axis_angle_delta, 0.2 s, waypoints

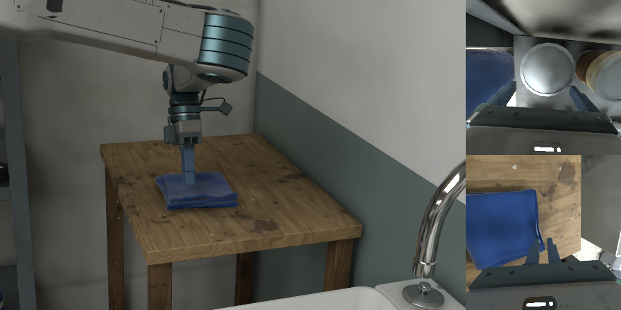R 313 -668 915, -37 2 -93, -92 9 37, 15. L 685 463 980, 0 0 -100, 0 -100 0, 110. Camera -880 -326 1439, 88 -32 -35, -33 -94 4

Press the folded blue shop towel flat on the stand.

right position: -0.2 2.8 -2.0; rotation: -0.96 0.16 0.22 2.3
left position: 0.0 0.0 0.0; rotation: -0.56 -0.79 0.25 0.1
